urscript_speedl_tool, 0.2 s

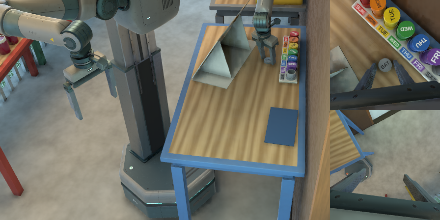R -322 897 1040, 0 100 0, -74 0 -68, 128. L 374 1339 1787, 19 97 15, 62 0 -79, 58. Base. Camera 1356, -8 67 74, 99 11 0

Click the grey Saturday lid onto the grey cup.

speedl(in_tool([0.000, 0.000, 0.000, 0.00, 0.00, 0.00]), a=5) # right
rq_move(0) # right
speedl(in_tool([0.000, 0.000, 0.000, 0.00, 0.00, 0.00]), a=5) # left
rq_move(139) # left
set_base([0.000, 0.000, 0.00])
